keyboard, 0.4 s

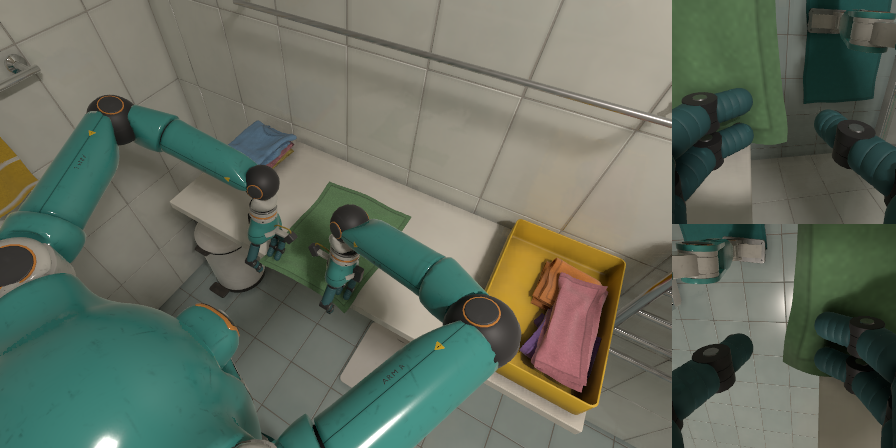R -17 785 388, -12 98 -17, 52 21 83, 36, tips 0 -27 145, 12 26 147, -12 26 147. L -187 785 495, -10 98 -17, -53 -20 -83, 36, tips 0 27 145, 12 -26 146, -12 -26 147. Base. Camera 1667, -2 79 61, 100 2 0

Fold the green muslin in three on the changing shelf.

R> a1 f4 s1 i6 l4 L> a1 f3 s1 i6 l4
